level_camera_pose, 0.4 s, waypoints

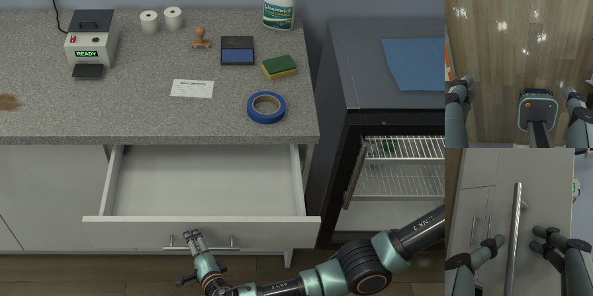R -94 1134 624, -37 35 86, -14 -93 33, 37, tips 0 -29 145, 12 28 147, -12 22 144. L -54 1054 85, 0 100 0, 1 0 100, 126, tips 0 75 145, 12 -74 147, -12 -74 147. Camera 1172, -1 77 64, 100 1 0
R476783406463535586486407533037t500500500i500500500m500500500 L487764271500600500501500600126t500500500i500500500m500500500

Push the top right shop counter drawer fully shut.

R477784433464536586487407533041t500500501i500501500m500509504 L486763272500600500501500600126
